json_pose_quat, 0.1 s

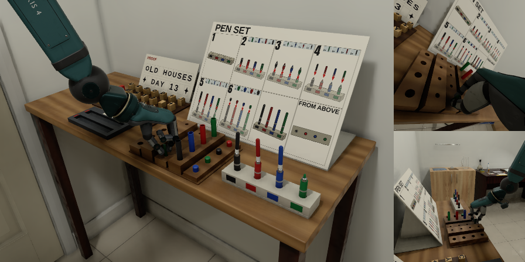R 552 -53 843, 10 -2 -99, 99 -14 11, 0, tips 15 37 124, 16 55 125, 6 44 68. Camera 322 -692 1257, 39 78 -48, 88 -48 -7
{"arm": {"position": [0.552, -0.053, 0.843], "rotation": [0.040, 0.753, 0.656, 0.034], "gripper": 0.000, "thumb": [0.015, 0.037, 0.124], "index": [0.016, 0.055, 0.125], "middle": [0.006, 0.044, 0.068]}}

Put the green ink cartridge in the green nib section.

{"arm": {"position": [0.552, -0.053, 0.844], "thumb": [0.016, 0.041, 0.123], "index": [0.017, 0.052, 0.124], "middle": [0.006, 0.044, 0.066]}}
